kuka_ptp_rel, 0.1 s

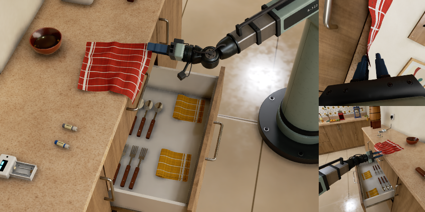R joints 2 77 60 60 -106 -44 166, 811 -169 451, 72 -69 3, 37 42 83, 22. Camera 1451 991 1770, -31 -54 -78, -86 51 -1

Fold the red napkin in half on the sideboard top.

PTP_REL {A1 -0.14, A2 0.05, A3 -1.0, A4 -1.0, A5 0.08, A6 -0.13, A7 -0.17}
GRIP(29.7)
